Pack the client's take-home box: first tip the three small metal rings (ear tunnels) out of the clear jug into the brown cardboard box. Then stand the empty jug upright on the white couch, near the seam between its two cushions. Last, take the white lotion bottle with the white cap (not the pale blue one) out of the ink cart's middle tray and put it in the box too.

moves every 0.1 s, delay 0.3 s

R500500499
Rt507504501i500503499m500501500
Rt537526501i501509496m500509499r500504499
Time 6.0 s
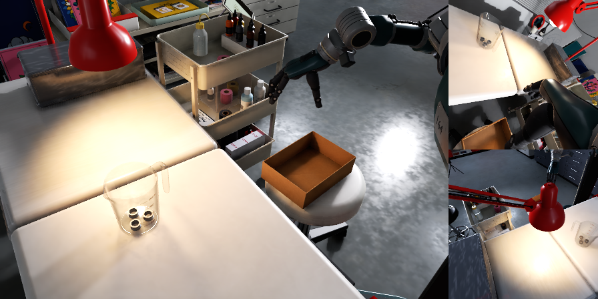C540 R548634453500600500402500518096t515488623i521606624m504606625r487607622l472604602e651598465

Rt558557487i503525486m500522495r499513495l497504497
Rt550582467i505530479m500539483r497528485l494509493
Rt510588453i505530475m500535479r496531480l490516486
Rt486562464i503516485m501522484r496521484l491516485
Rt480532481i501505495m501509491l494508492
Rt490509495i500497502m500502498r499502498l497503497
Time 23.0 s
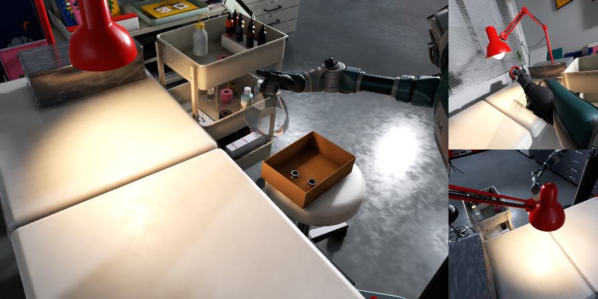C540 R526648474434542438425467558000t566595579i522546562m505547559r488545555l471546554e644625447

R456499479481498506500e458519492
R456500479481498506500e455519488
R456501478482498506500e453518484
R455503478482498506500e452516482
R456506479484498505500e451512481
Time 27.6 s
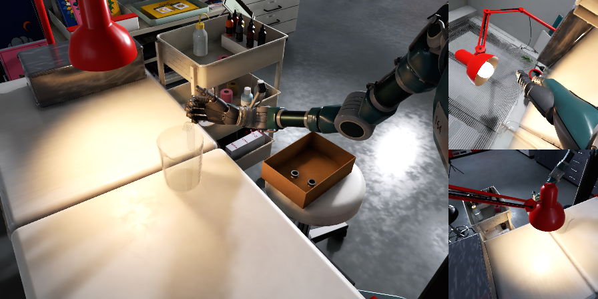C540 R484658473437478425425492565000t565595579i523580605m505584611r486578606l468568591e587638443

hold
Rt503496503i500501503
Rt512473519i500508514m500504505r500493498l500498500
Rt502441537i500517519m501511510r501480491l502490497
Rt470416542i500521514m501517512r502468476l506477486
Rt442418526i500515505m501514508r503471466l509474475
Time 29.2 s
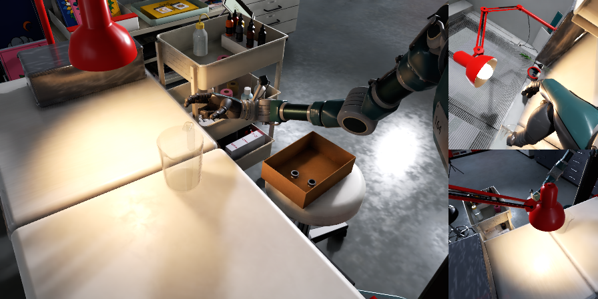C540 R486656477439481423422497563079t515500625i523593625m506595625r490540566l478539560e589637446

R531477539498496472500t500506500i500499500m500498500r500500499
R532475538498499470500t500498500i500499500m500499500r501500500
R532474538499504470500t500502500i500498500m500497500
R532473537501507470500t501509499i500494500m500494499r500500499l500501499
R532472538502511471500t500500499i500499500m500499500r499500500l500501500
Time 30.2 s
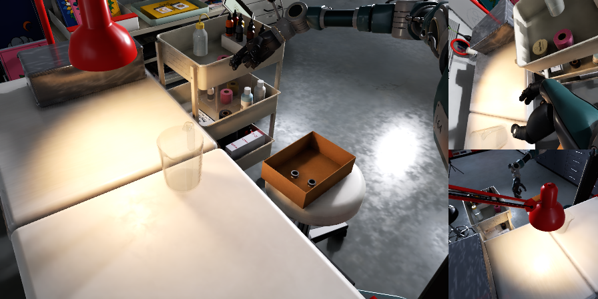C540 R516637514439533428457563565047t515515624i523577625m506578625r490540566l478539559e621591482

R531480534511525482500
R533482535513529484500e513502495
R534487535515530487500e511508495
R534493535518531490500e510510494
R534499535520532492500e508513494
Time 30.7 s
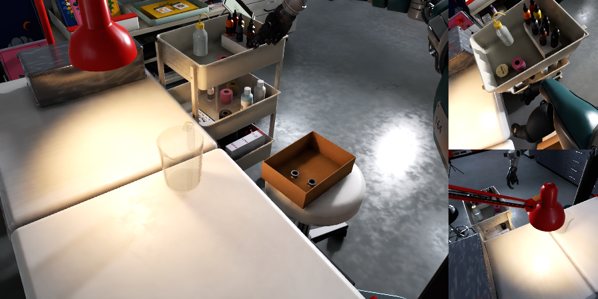C540 R528628530433562459505559581046t515516624i523577625m506577625r490540566l478539559e629580483

R533504534522532496500
R534511534524531499500
R534517534527529502500
R533521533528527504500e496522495
R529522529526523505500e491535492
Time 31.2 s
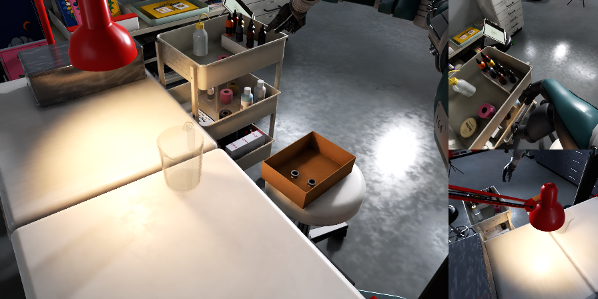C540 R544627550436575518555528579046t515516624i523577625m506577625r490540566l478539560e634585480

R522520524522518505500e487544488
R515517516517512504500e487541487
R510512509512507503500e489533487
R506507503506504501500e493520492
hold
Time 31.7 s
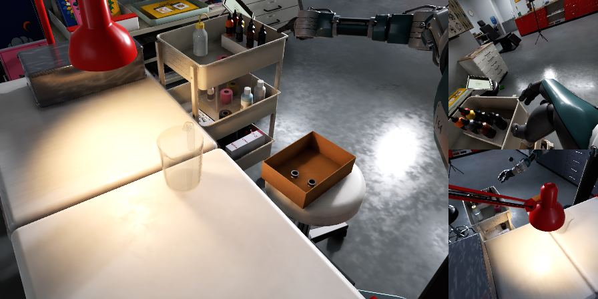C540 R558635567449552568581503559046t515517624i523577625m506577625r490540566l478540560e632596477

hold
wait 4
R502499499
hold
hold
hold
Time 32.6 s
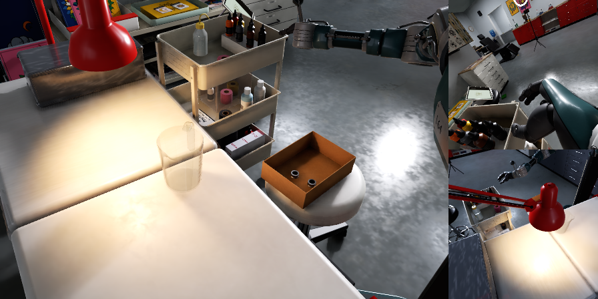C540 R559637569451546574584500555046t515517624i523577625m506577625r490540566l478540560e629605474

hold
R501502499
R501506499e499508500
R501512499e499514500
R500517499e499519501
R500521499e498522500
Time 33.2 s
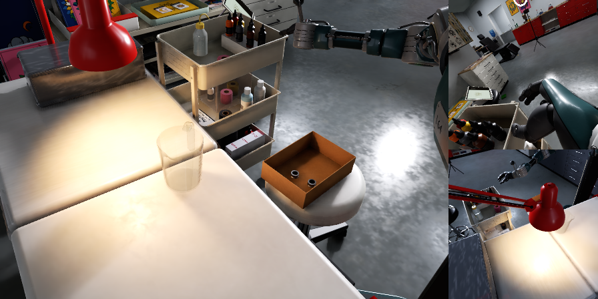C540 R560638569451546574584500555046t515517624i523577625m506577625r490540566l478540560e629605473

R500525499e498525499
R501526499e498525499
R501524499e498523500
R501521499e499522500
R500520499e499522500
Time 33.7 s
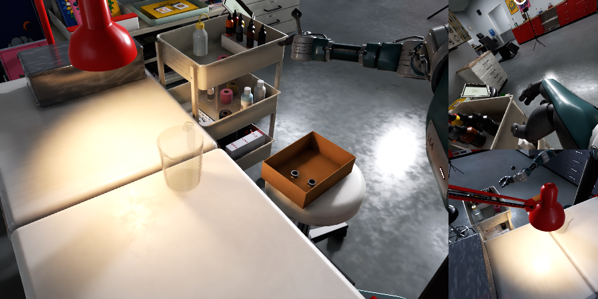C540 R560649569451546574583500555046t515517624i523577625m506577625r490540566l478540560e629615473

R500521499e499523500
R500520499e499522501
R501521499e499523501
R501522499e499524500
R501524499e499524500
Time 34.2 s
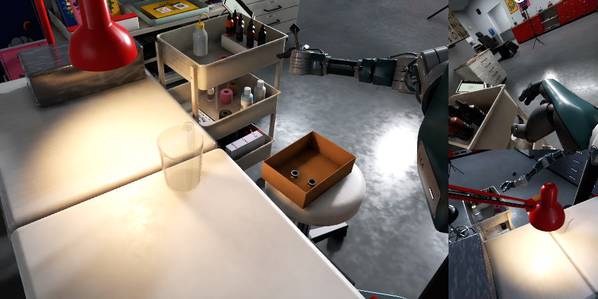C540 R560660569451546574584500555046t515517624i523577625m506577625r490540566l478540560e629626473

R500523499e498524500
R500521499e499523500
R500521499e499523500
R501521499e499523500
R501521499e499523500
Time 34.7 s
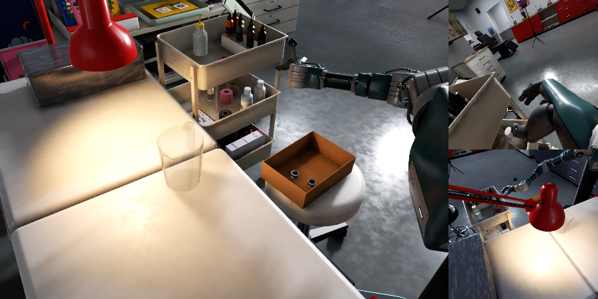C540 R560672569451546574584500555046t515517624i523577625m506577625r490540566l478540560e629638473

R501521499e499522500
R500520499e499521501
R500520499e499522501
R500522499e499524500
R501523499e499524500
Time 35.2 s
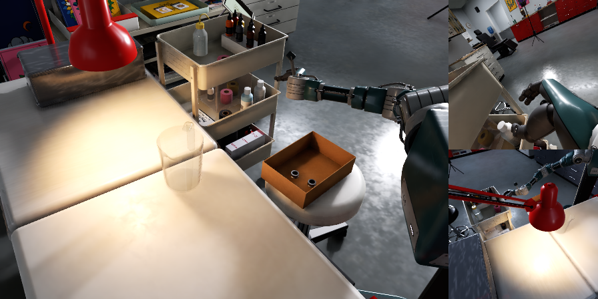C540 R560683569451546574584500555046t515517624i523577625m506577625r490540566l478540560e629649473

R501521500e499523500
R500518499e500521501
R500513499e500518501
R500508499e500512501
Re500505500
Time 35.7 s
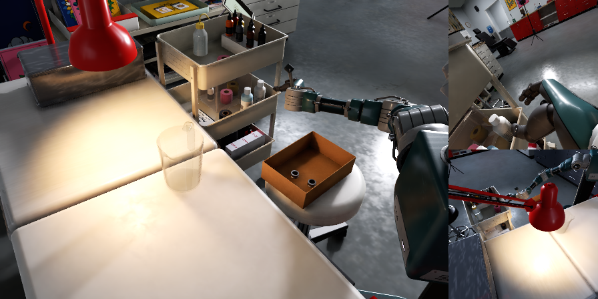C540 R560694569451546574584500555046t515517624i523577625m506577625r490540566l478540560e629661473

hold
hold
hold
hold
R499500501
R493502509e486510499
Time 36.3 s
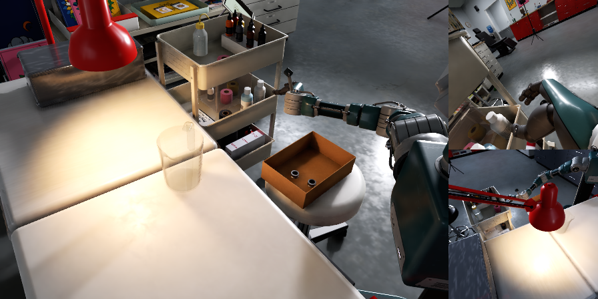C540 R560697569451546574584500555046t515517624i523577625m506577625r490540566l478540560e629665474

R486504518e471519497
R481507523e460523495
R479507524e456518496
R480507523499500500500e457509500
R481506522
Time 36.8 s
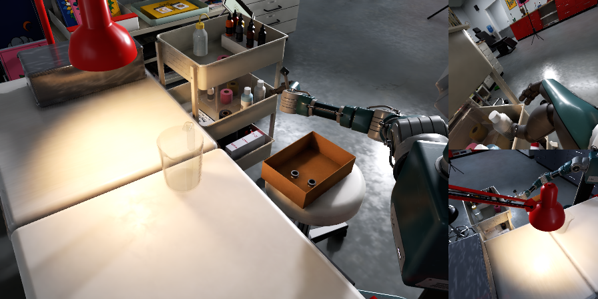C540 R556699574451546574584500555046t515517624i523577625m506577625r490540566l478540560e624669473

R484505520
R487506519
R490506517
R492505516
R493505514
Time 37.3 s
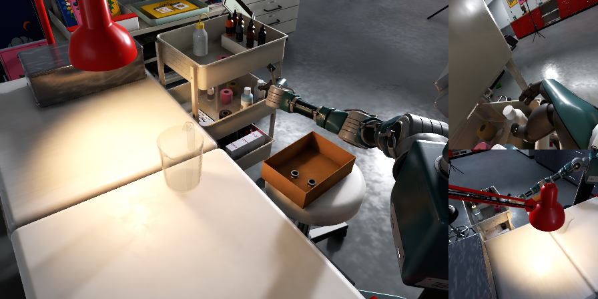C540 R546703586451547574583500555046t515517624i523577625m506577625r490540566l478540560e604673474

R494504513
R497502507
hold
hold
R501498498
